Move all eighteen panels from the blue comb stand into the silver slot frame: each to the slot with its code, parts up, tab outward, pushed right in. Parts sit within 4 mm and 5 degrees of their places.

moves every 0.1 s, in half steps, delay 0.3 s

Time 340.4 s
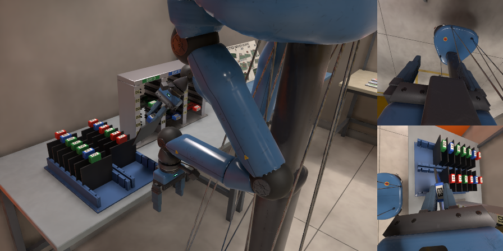C527 R468635524438577483427451547020e571629516 L491671444500600500564500576094e552605393

R549488588513490524500
R548492590513492524500
R550498590513494524500
R554504587513496524500
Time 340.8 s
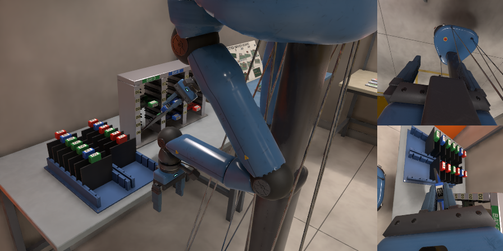C527 R482631544425564486435432534020e582629509 L491671444500600500564500576094e552605393

R557506584513496524500
R562510582514500526500
R565516579515502529500
R561522573517506530500
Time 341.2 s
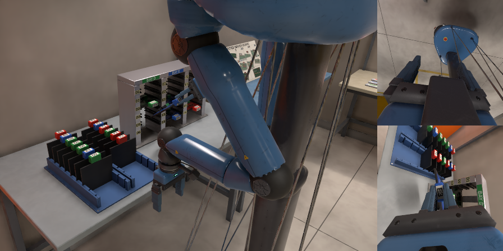C527 R494630564415551487447419525020e580629505 L491671444500600500564500576094e552605393

R557524567517508530500
R546530561517510530500
R535534557517514530500
R525538556518516528500
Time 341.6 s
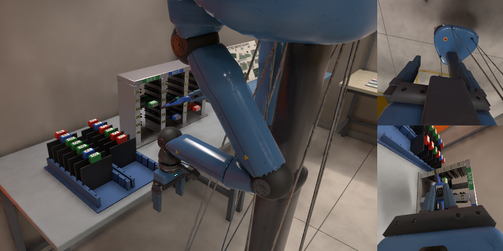C527 R507634580405532493467407516020e576629506 L491671444500600500564500576094e552605393

R516540555516516525500
R511536546512516519500
R505528534508514513500
R503518522505508508500
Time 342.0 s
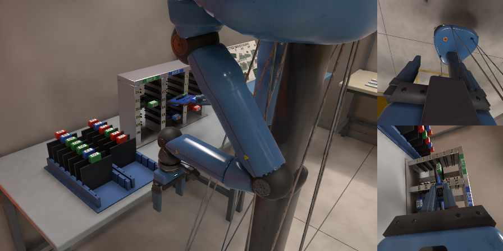C527 R514642593401510506490401505020e574629509 L491671444500600500564500576094e552605393

R500508511504504506500
R501502503
hold
hold
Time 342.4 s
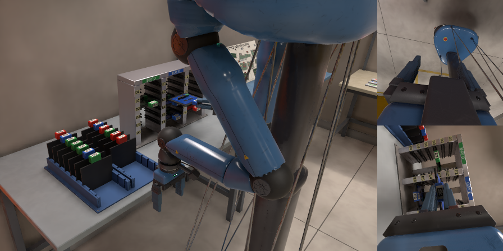C527 R515647600401501514499400500020e574629513 L491671444500600500564500576094e552605393

hold
hold
R487500512
R469500527
R450498544
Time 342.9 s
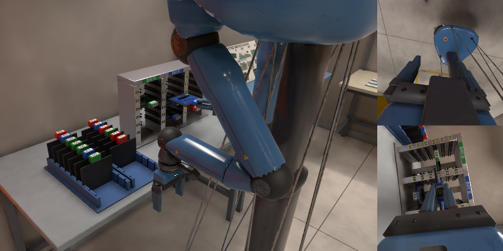C527 R516648600401499515500400499020e574629514 L491671444500600500564500576094e552605393

R437498556
R428498565
R425500566
R438498554
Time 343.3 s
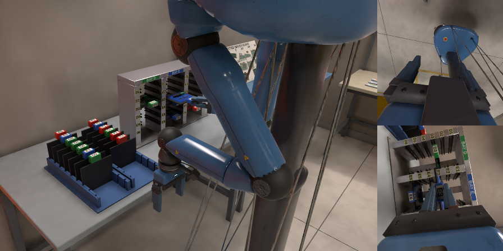C527 R507648607401499515501400500020e574629520 L491671444500600500564500576094e552605393

R457498538
R475498523
R488498510500502500515
R499498502500502500511
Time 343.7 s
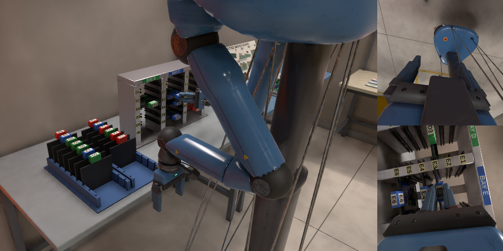C527 R492648620401499514501400499020e569627535 L491671445500600500564500576094e552605393

hold
hold
hold
hold
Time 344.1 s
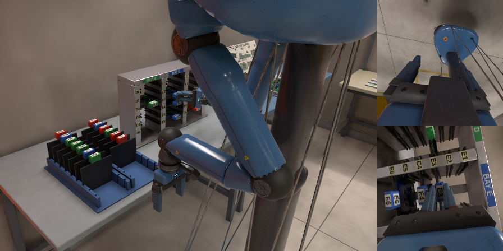C527 R490648622401500515500400500020e568626539 L491671444500600500564500576094e552605393

hold
R501500498
hold
hold
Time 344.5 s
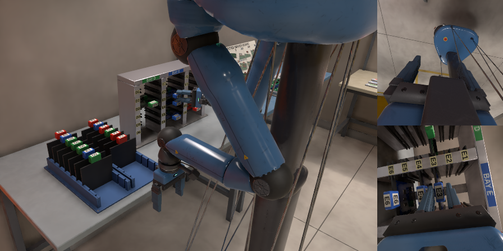C527 R490648622401499515501400500031e568626539 L491671444500600500564500576094e551605393

hold
R524500481
R541500457501498498500
R519504437495490490500
R485504424488482481500
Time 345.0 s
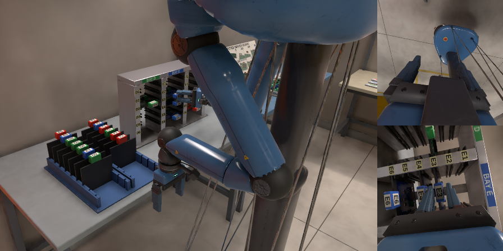C527 R490648622401499515501400500031e568626539 L491671444500600500564500576094e551605393

R466506422484478475500
R458508427484478473500
R454508432484478473500
R450506433484480473500
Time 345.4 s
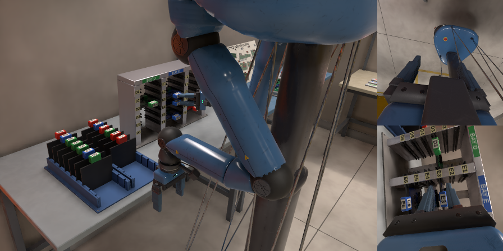C527 R494649609401508508493400503031e571628529 L491671444500600500564500576094e551605393

R444504431485482471500
R440504430483484470500
R434504429484486469500
R430506428486490467500
